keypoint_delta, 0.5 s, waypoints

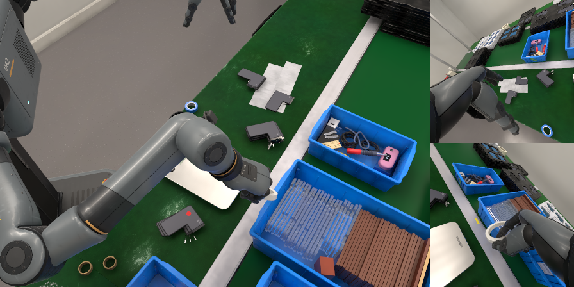R 68 654 367, -10 99 10, 99 11 -8, 0, tips 25 35 125, 25 58 125, 6 39 64, -13 38 59. L -15 499 780, 0 100 0, -98 0 -21, 96, tips 17 13 122, 29 -106 123, 6 -107 125, -18 -107 121. Camera 811, 0 80 60, 100 0 0

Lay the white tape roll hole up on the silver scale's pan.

R450538512492473581492471591t501507498i499494498m500500500r500500500 L500500500
